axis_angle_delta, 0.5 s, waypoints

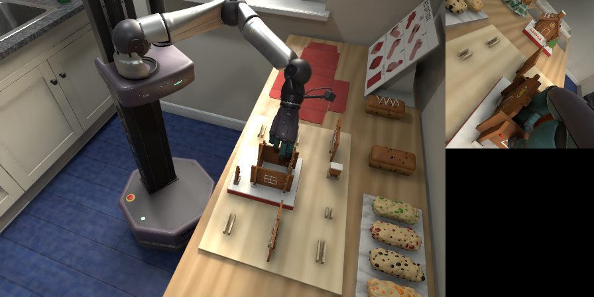R 557 221 943, -1 -8 -100, 65 -76 5, 3, tips 16 37 124, 24 56 125, 7 55 125, -10 43 56, -22 42 51. Base. Camera 930 -264 1612, -55 38 -74, 58 81 -1

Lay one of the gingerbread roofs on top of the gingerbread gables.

position: 0.0 0.0 0.3; gripper: 2.8; thumb: 0.0 -1.3 0.0; index: 0.0 1.2 0.0; middle: 0.0 1.4 0.0; ring: 0.0 -0.2 0.5; little: 0.1 -0.2 0.5
